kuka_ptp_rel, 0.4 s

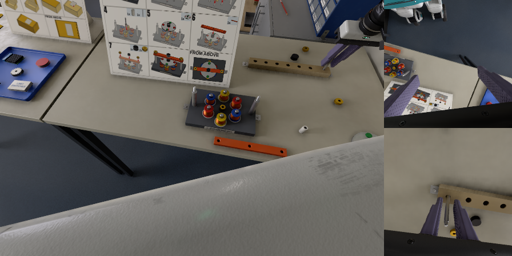R joints 77 59 -82 37 89 -68 -1, 548 -659 56, 24 -10 -97, 38 93 0, 24. L joints 144 32 -102 78 -48 115 -129, 397 190 482, 0 0 -100, 0 100 0, 128. Torso joints 409. Base. Head -14 60. Camera 135 -16 511, 49 -12 -87, -24 -97 0

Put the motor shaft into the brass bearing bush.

R: PTP_REL {A1 0.11, A2 0.13, A3 -0.02, A4 0.30, A5 -0.09, A6 -0.11, A7 0.19}
R: GRIP(0.3)
